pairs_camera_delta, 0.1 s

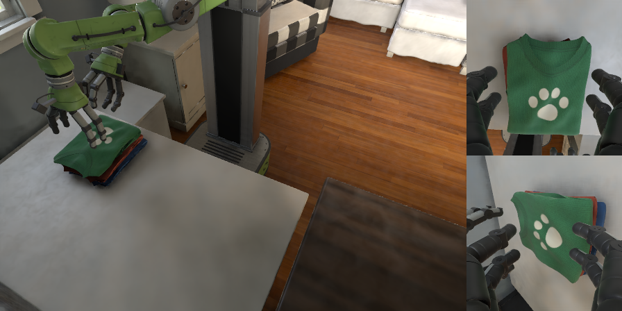R -410 -158 915, -29 95 12, 29 -3 96, 66, tips 18 -41 147, 18 42 147, -18 41 147, -18 -41 147. L -424 -61 819, -7 76 65, -91 -31 26, 113, tips 18 65 147, 18 -65 147, -18 -65 147, -18 65 147. Base. Camera 1490, 0 -65 -76

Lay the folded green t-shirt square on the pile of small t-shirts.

R: position x=+0 y=+0 z=+0 grip=+1 thumb thumb_x=+0 thumb_y=+0 thumb_z=+0 index index_x=+0 index_y=+0 index_z=+0 middle middle_x=+0 middle_y=-1 middle_z=+0 ring ring_x=+0 ring_y=+0 ring_z=+0 | L: position x=+3 y=-1 z=+2 rotation rx=+0.0 ry=+0.0 rz=-0.1 grip=-4 thumb thumb_x=+0 thumb_y=-4 thumb_z=+0 index index_x=+0 index_y=+4 index_z=+0 middle middle_x=+0 middle_y=+5 middle_z=+0 ring ring_x=+0 ring_y=-5 ring_z=+0 | base forward=+0 left=+0 turn_left=+0.0
